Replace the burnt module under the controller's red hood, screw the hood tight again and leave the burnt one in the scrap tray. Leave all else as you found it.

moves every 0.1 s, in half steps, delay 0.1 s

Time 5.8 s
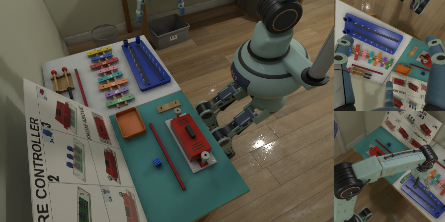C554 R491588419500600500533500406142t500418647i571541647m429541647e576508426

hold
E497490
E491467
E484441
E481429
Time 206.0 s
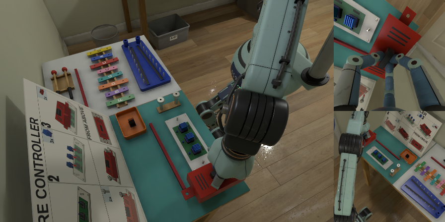C554 R532629295500600500543500410008t500480646i505504645m492505644e562537372

R497490507500480500500
R495494511500478500500
R495498515500476500500
R494500517500474500500
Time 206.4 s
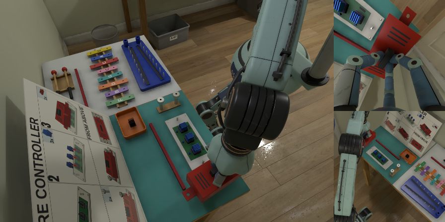C554 R531627297500600500557500418008t500480646i505504645m492504644e562535374

R494500519500474500500i495486493m502489496
R494498524500472500500
R490498528500472500500
R489500530500470500500
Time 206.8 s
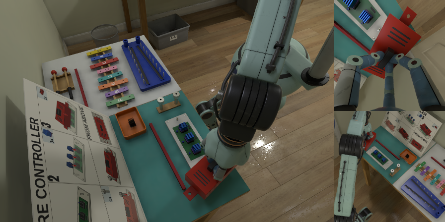C554 R530626302500600500573500432008t500480646i505504645m492504644e562532377

R489500530500470500500
R489498530502470501500
R488498532502468501500
R487498534500468500500
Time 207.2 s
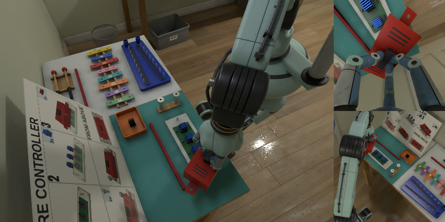C554 R527626308500600500587500450008t500480646i505504645m492504644e561529382

R489500534500470500500
R489500534500470500500
R489500534502468501500
R486500535502468501500
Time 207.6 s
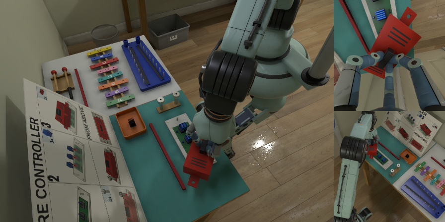C554 R525627316500600500596500472008t500480646i505504645m492504644e561526386

R486500535500468500500
R487500534500468500500
R487498529500470500500
R488500527500472500500
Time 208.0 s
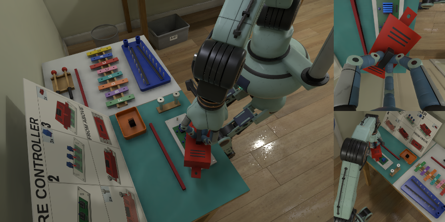C554 R522627324500600500600500496008t500480646i505504645m492504644e561524391

R490500528500470500500
R490498526502470501500
R492500523502472501500
R493500521500474500500
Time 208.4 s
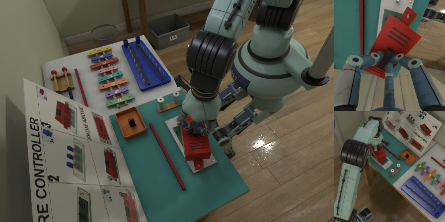C554 R520626329500600500598500519008t500480646i505504645m492504644e561522394

R493502516500476500500
R494504513500476500500
R498508510500478500500
R499508506500480500500
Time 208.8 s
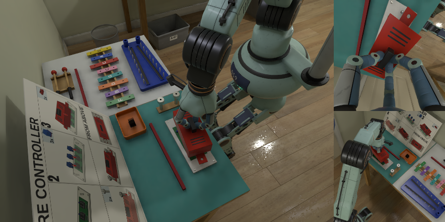C554 R518627333500600500594500535008t500480646i505504645m492504644e560521395

R498508504500486500500
R499510502
R500508500
R500504500
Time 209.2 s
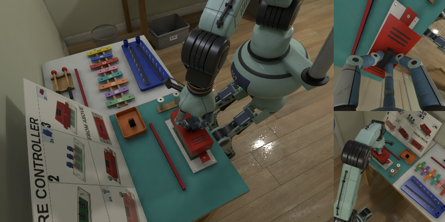C554 R518629334500600500590500544008t500480646i505504645m492504644e560522395

R500502500
hold
hold
hold
